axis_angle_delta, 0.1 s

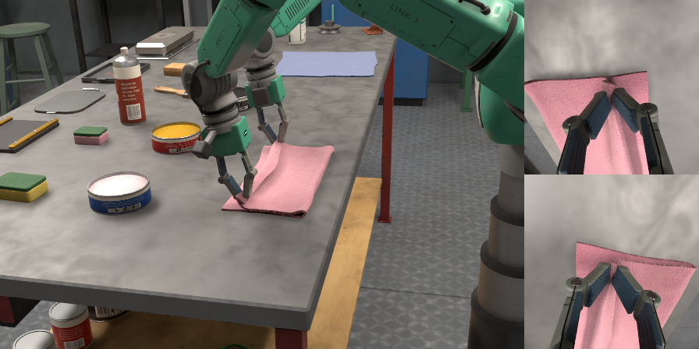R 513 -114 34, -20 -1 -98, -98 -2 20, 5. L 507 170 34, -21 0 -98, 98 2 -21, 5. Base. Camera 161 1193 533, 26 -88 -40, -96 -27 -5

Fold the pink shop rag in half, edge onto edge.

right position: 0.3 0.0 -0.9; rotation: -0.14 0.95 0.29 0.3; gripper: 0.0
left position: 0.3 0.0 -0.8; rotation: -0.19 0.98 -0.01 0.1; gripper: 0.0
